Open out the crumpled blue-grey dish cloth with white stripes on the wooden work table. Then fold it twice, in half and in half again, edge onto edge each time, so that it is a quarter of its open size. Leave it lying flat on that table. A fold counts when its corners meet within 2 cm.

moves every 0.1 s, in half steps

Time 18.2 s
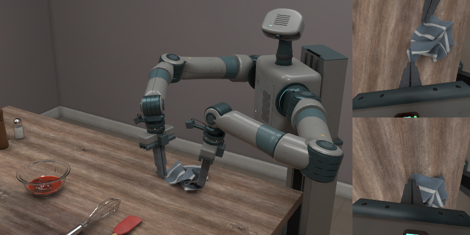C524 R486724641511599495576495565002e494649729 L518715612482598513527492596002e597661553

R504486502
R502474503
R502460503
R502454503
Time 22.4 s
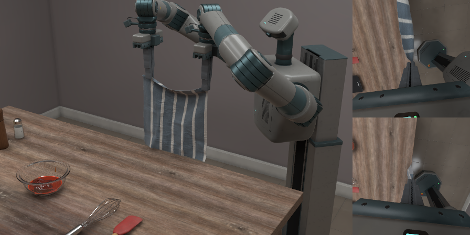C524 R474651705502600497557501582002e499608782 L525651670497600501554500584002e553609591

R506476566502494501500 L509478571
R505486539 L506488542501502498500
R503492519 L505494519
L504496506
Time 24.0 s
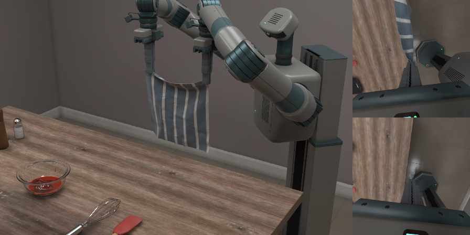C524 R474649712502600498555500583002e501606789 L526649677498600501555500584002e549604598

hold
hold
hold
hold
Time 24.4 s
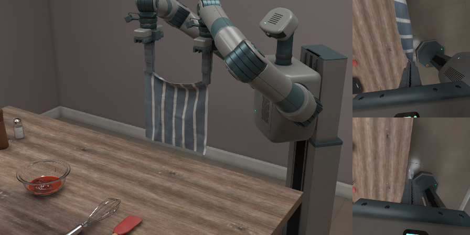C524 R474649712502600498555500583002e501606789 L526649677499600501555500584002e549604598

hold
hold
hold
hold
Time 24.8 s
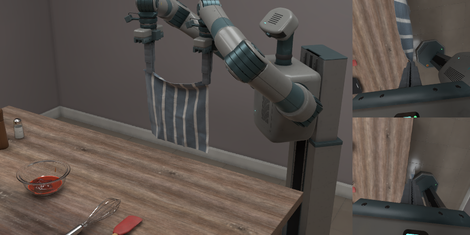C524 R474649712502600498555500583002e501606789 L526649677499600501555500584002e549604598

hold
hold
hold
hold
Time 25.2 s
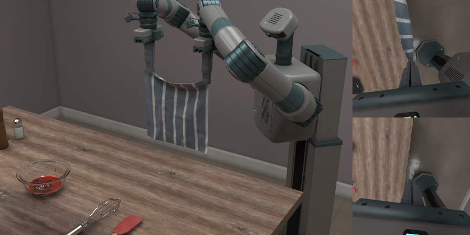C524 R474649712502600498555500583002e501606789 L526649677499600501555500584002e549604598

hold
hold
hold
hold
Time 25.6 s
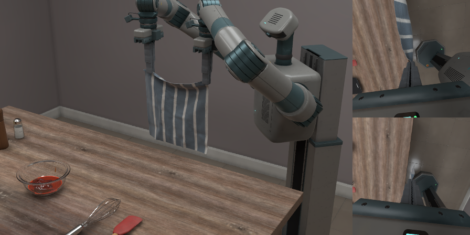C524 R474649712502600498555500583002e501606789 L526649677498600501555500584002e549604598

hold
hold
hold
hold
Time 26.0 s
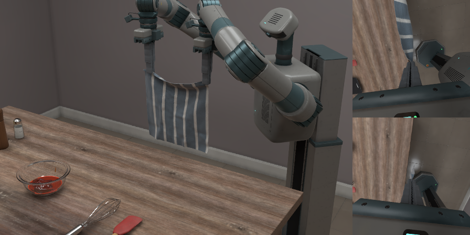C524 R474649712502600498555500583002e501606789 L526649677498600501555500584002e549604598

hold
hold
hold
hold
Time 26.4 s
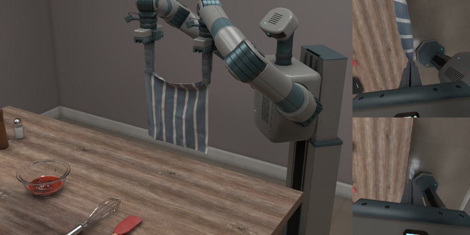C524 R474649712502600498555500583002e501606789 L526649677499600501555500584002e549604598

hold
hold
hold
hold
hold
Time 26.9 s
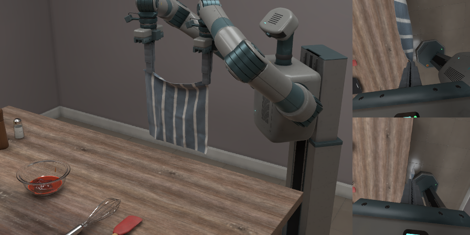C524 R474649712502600498555500583002e501606789 L526649677499600501555500584002e549604598

R501520503497500501500 L504520500497500503500
R499546502494500504500 L504546500494500504500
R498580504493500506500 L504580500493500506500
R501602503491500505500e476548540 L504602502493500506500
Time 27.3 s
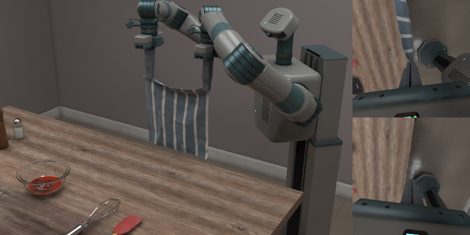C524 R474655712500600496555503583002e499609793 L526655677497600499555503584002e548606598

R501622503492500503500e474556539 L504620502494502504500
R502630501492500503500 L503630499494502504500
R501634498491500505500 L502636496494500504500
R498634490491500505500 L498634490493500506500e462556497
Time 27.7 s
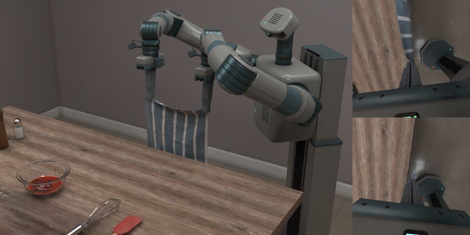C524 R473679712497600492555509583002e495619799 L526679677494600494555508583002e542613597

R487628475491500505500 L486628477493500506500e468562488
R477622457491500505500 L474620458493500506500e480570472
R462606436493500506500 L460606435493500506500e495576456
R451590418493500506500 L451592416493500506500
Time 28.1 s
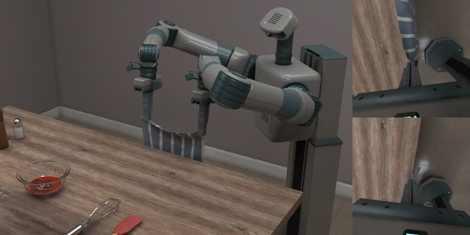C524 R468699704495599487555513582002e490630797 L521699670491599490555513583002e538624594

R441576405493500506500 L443576404493500506500
R438564397491500507500 L438564397491500505500
R435556394491500507500 L434554395491500507500
R431546392491500507500e486542396 L431546392491500507500
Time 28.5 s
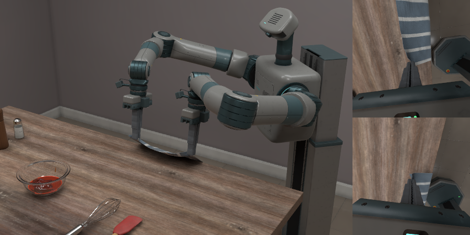C524 R458710687493598483555518582002e485639783 L510710653489598486554518582002e543636583

R427538390491500507500 L430538389491500507500
R426528388492500508500 L429530387491500507500e547532453
R425520385492500508500 L427520386491500507500
R425512385492500508500 L427514386
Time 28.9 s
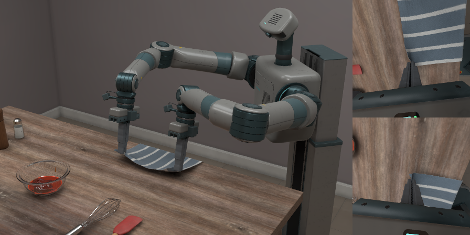C524 R447715671491598480554522581002e484645764 L499715636486597482554522581002e550642575

R426506388491500507500 L427506386493500506500
R427500390491500507500 L428502389491500507500
R434498400491500507500 L433498397491500507500
R441496409492500509500 L440496411491500507500
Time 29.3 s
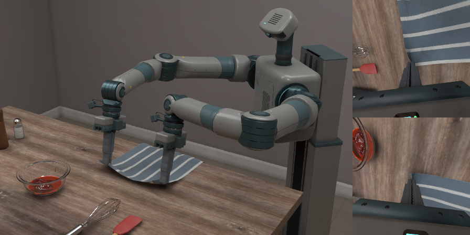C524 R433717651488596475553527580002e488652741 L486716616483596478553527580002e556646570

R454496430492500509500 L453496427491500507500
R466494446492500508500 L465496446491500507500
R480494470493502506500 L479496467
hold
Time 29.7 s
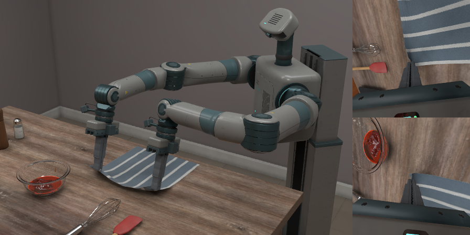C524 R427717641485595472552532579002e495656724 L480716607480595474552532579002e557647569

R498496499
hold
hold
hold
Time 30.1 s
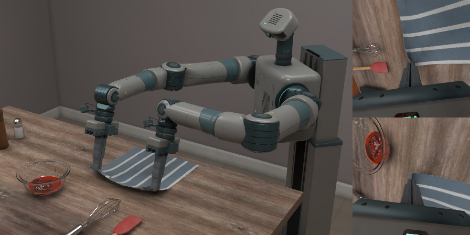C524 R427716641484594471552533579002e496656724 L480716606480594474552533579002e558647569

hold
R512480514497500501500 L509482515497500501500e496486505
R519462528494500504500 L517464527495502502500
R529446549 L528446547494502504500
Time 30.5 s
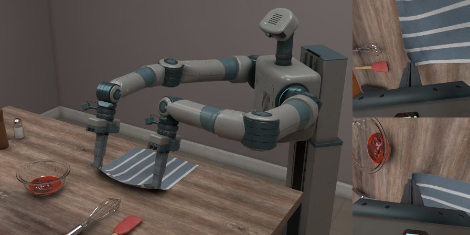C524 R428713643482594470552535578002e493654729 L481713608479594473552534578002e557645569

R541440566492500503500 L538438562494500504500
R553440579492500503500 L549440578494500504500
R563446592492500503500 L558446588492500503500
R568458601492498503500 L566460600492500503500e461456540
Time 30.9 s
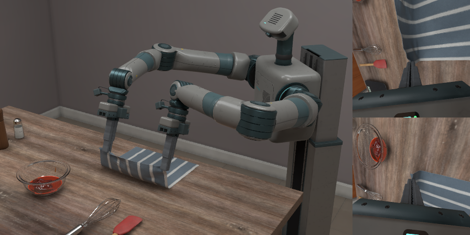C524 R435705654479592467551539577002e486644753 L488705619477592470551538577002e555639572

R571470609493498501500 L569472608492500503500e453456549
R572486611493500501500 L570486611494500504500
R574500612493500501500 L570500611494500504500
R573516610495500502500e506494633 L571516609494500504500
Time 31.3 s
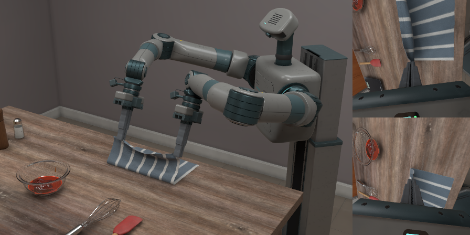C524 R448702673477590462550544575002e485639778 L500702639474590466550543575002e547632581

R571530609495500502500e509504626 L570530606492500503500
R565544602495500502500e511514616 L564544599492500503500
R559556591492500503500 L559554591494500504500
R549560573492500503500 L549560573494500504500e425504594
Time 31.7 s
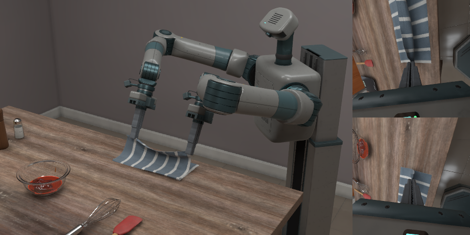C524 R457708688475588460549547573002e487641799 L510708653471588462549548573002e533630597

R539558556494500504500 L537558555494500504500e440494588
R527550538 L527552538e457494569
R520542524 L518542523
R513532514 L513532514
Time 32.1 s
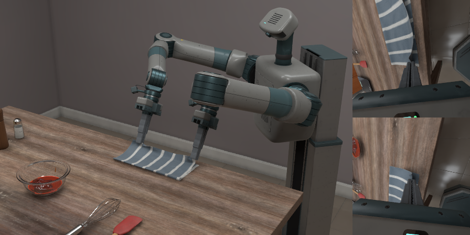C524 R462718696474586457549550572002e488646808 L515718661470586459548551572002e524629610

R509526508500500500510 L509526508500500500510
R507516505500500500509 L507516505500500500509
R505506504500500500505 L505506504500500500516
R502496501 L502496501
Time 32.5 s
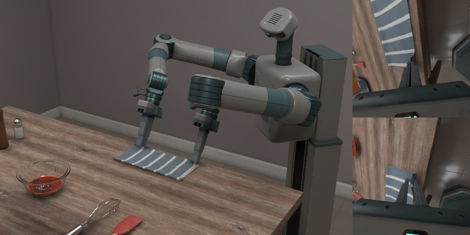C524 R463721697474586457548550572018e488648809 L515721662470586459548550572002e522632612

R499492497 L500492496
R498488495 L499488493
R498486495 L499486493
R502480501509500493500 L504480502511500494500
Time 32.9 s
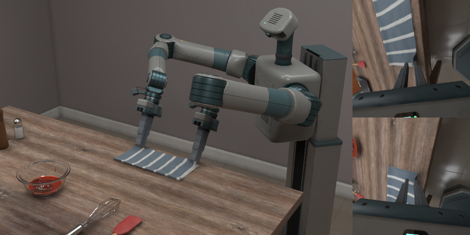C524 R462719696474587457549550572018e488647809 L515719662470587460548550572018e523631611

R509476510523500486500 L510476511524500484500
R513472514534500477500 L515472515534500477500
R517470516539500475500 L515472515539500475500
R514474513530500480500 L509472508534490482500
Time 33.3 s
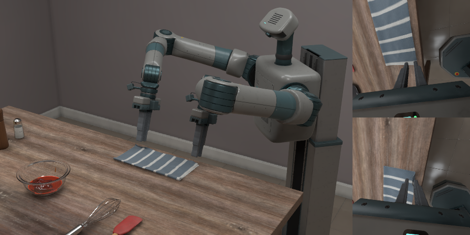C524 R464715699485595474554530579018e487641801 L517715664482595476553530579018e530631600

L503476499524474489503e539504449
L495480491516462494500
L492482483511456496500
L488486477510454498500
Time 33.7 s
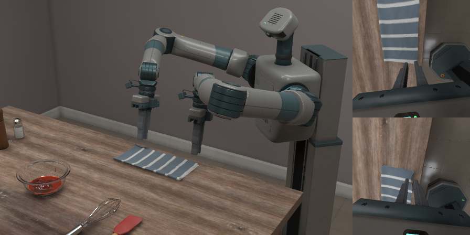C524 R464714700488597478554525580018e487638797 L516712662490598483536520591021e536631592

R502498501500498500503 L488488473510454498503
R513494490502488501500 L487490470510454498500
R528488480505472504500e500488476 L486492472509454499500
R545482467508460508500 L488494473509454499500
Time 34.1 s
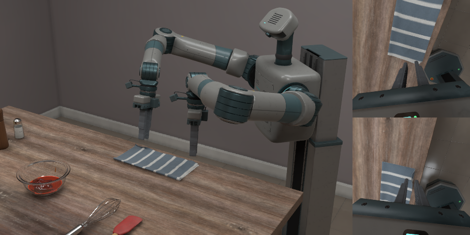C524 R467713698489597479547524585021e487638796 L513710657495599486511514598024e541633587

R557480459509454510500 L488496473509456499503
R565484454509452510500 L487496470510456498500
R570488454508452508504 L487496470510456498500e526508474
R572490455508450508500 L487498470510454498500
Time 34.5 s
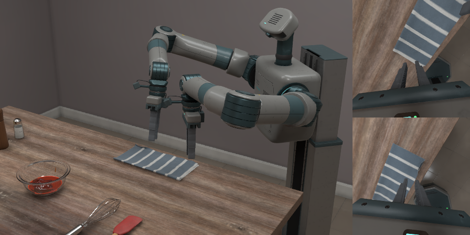C524 R477711690489597481520521596025e487634788 L511710652500600492486508599027e545635582

R574494455508450508500 L486498472510454498503
R573494457507450509500 L486500472510454498500
R574496455507452509503 L486500472510454498500
R573498457509452508500 L486502472509454499500
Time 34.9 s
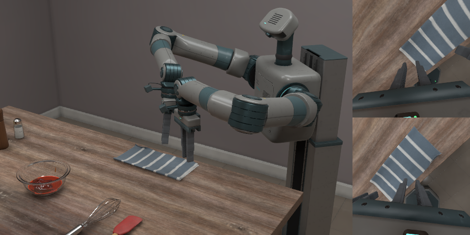C524 R489710682489598482492517598028e487632779 L508710647503600498460503592030e550636577

R573498457509452508500 L486504472509454499500
R575498458509452508500e507488433 L488506473509454499500
R575498456508452508503e510488432 L487506475510456498500
R572500455508452508500 L488508477510456498500
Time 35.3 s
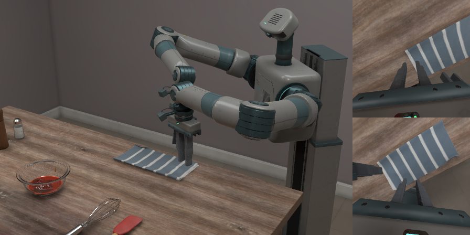C524 R501710674489598484464511593031e488630768 L506712643504600504438499578030e554639573

R569502451508452508500 L488510482510456498500
R562506446507450509500 L491510485510454498500
R556508441507450509500 L496510489508454497500e520508485
R547512442507452509500 L498506495507466499500
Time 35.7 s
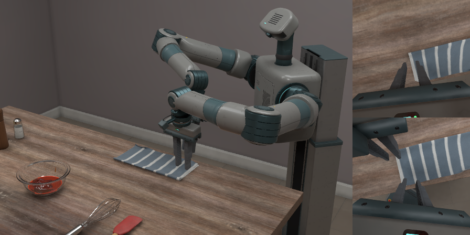C524 R510711665488598486439504579031e490630755 L504714640503599510419497559030e558642570

R537512444508452508500
R525512452508452508500
R515510461508452508500
R508508475506464507500 L501498503
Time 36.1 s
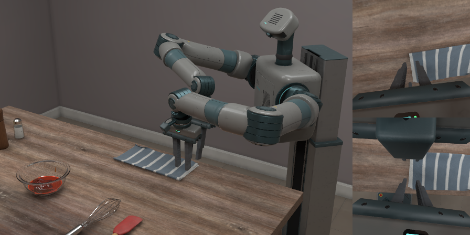C524 R514713657488598487422499562031e492632744 L504714640503599512416496555030e559642569

hold
hold
R502498501
hold
hold
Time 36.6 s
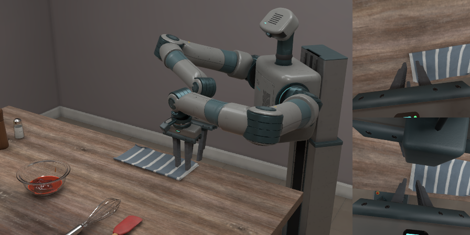C524 R514714656487598488417496555031e493632742 L504714640503599512417496555030e559642569

R483498514498500499497 L483498514
R461498529 L462498527
R434498548498500499496e476508566 L434498548
R412498562498500499495e473510582 L413498561498500499497
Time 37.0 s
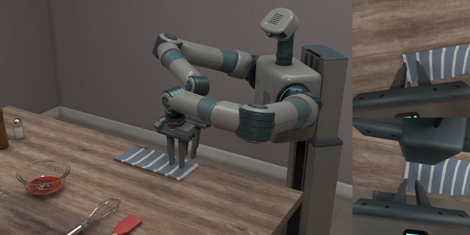C524 R507714660488598487416497555023e491633747 L497714644503599512417496555030e554641573

R398496569 L400498570
R391496575498500499500 L391498575
R389496576 L389500576
R386496577498500499495 L388500578501500503497
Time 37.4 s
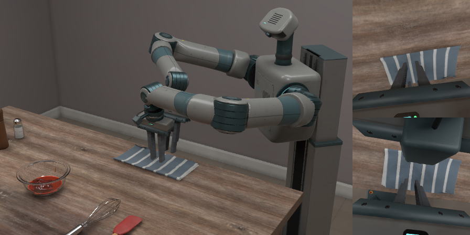C524 R489713672489598486416498555018e487635763 L479714656504599511417497555024e538641586

R385498579 L386500577
R385500579497502501500 L386502577
R388506578497502501500e493524577 L389508576
R391512575 L394518574
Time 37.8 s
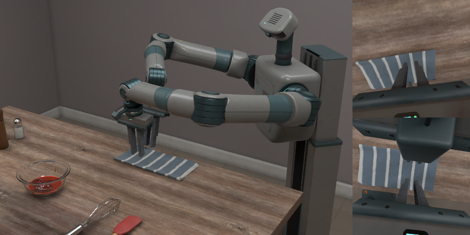C524 R470714685489598485417499555018e485640778 L460715669504599512417497555024e524642603

R407520564498500499500 L411528564
R428530552 L430536551
R456536531 L457538529
R478536515 L479536513
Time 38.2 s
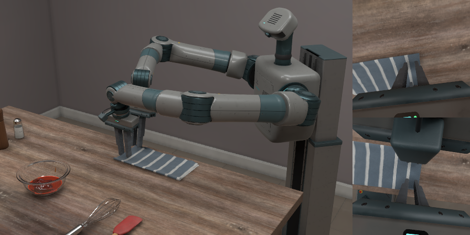C524 R459719693490598484416501555018e484644786 L449721677504599512417497555024e515647617

R495530507 L495526502
R504520506 L500516500
R512510514503500499500 L502508501
R515504520506500496500
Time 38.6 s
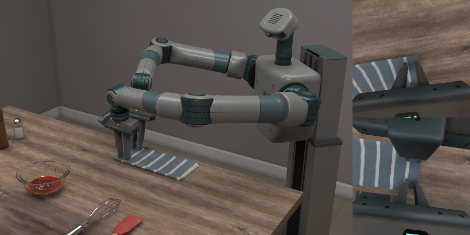C524 R459723695490598485417500555018e484647788 L448723677503599512417496555024e515649618

R518504525509500493500
R518504525512500492500
R515506520515500491500
R513506516515500491500
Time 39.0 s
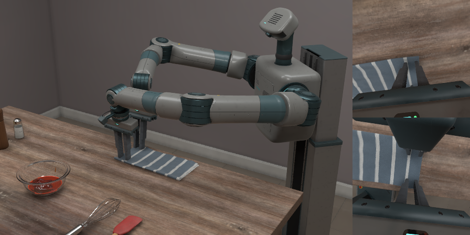C524 R461723698494599491417500555018e484646787 L448723677503599511417496555024e514649618

R509506510512500492500
R506504507 L503502499
R503486503500500500500 L503488499
R505468498497500503503 L506472496
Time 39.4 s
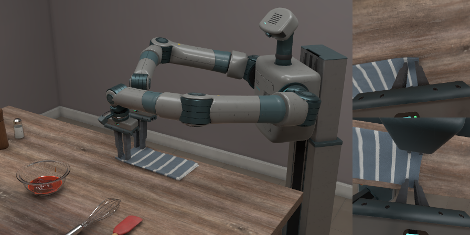C524 R462723699496600494417500555018e484646785 L448723677503599512417496555024e514649618

R521452481494500504500 L523454486
R545446461496500505504e506464476 L548442470499498502503e530458456
R573452438496500505500e506462455 L578448451
R592462422498500506503 L598460433
